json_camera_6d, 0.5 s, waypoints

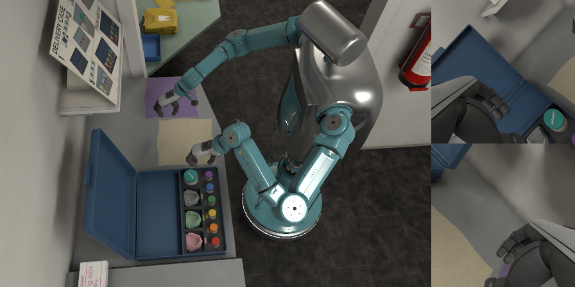R -208 -130 1704, -8 54 84, -98 10 -15, 36, tips 16 21 124, 21 72 125, 4 72 125. L -45 63 1381, -3 54 84, 100 1 3, 33, tips 15 -24 124, 21 -71 125, 4 -72 125. Base. Camera 1454, 4 -54 -84
{"right": {"position": [-0.208, -0.130, 1.704], "rotation": [0.166, 0.836, -0.523, -0.983, 0.100, -0.153], "gripper": 0.036, "thumb": [0.016, 0.021, 0.124], "index": [0.021, 0.072, 0.125], "middle": [0.004, 0.072, 0.125]}, "left": {"position": [-0.045, 0.063, 1.381], "rotation": [-0.003, -0.841, 0.541, 1.000, 0.014, 0.027], "gripper": 0.033, "thumb": [0.015, -0.024, 0.124], "index": [0.021, -0.071, 0.125], "middle": [0.004, -0.072, 0.125]}, "base": [0.000, 0.000, 0.000]}

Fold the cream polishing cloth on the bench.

{"right": {"position": [-0.221, -0.112, 1.730], "rotation": [0.166, 0.834, -0.527, -0.984, 0.104, -0.146], "gripper": 0.036, "thumb": [0.016, 0.021, 0.124], "index": [0.021, 0.072, 0.125], "middle": [0.004, 0.072, 0.125]}, "left": {"position": [-0.154, 0.037, 1.551], "rotation": [0.034, -0.842, 0.539, 0.998, 0.061, 0.033], "gripper": 0.037, "thumb": [0.015, -0.021, 0.125], "index": [0.021, -0.073, 0.126], "middle": [0.004, -0.072, 0.125]}, "base": [0.000, 0.000, 0.000]}
